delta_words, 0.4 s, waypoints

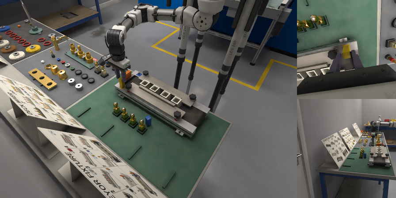R -144 588 706, 0 100 0, -78 0 63, 32. Base. Camera 715, 0 73 69, 100 0 0

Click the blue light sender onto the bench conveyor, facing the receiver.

R up 15 tipaway 0 B500500500
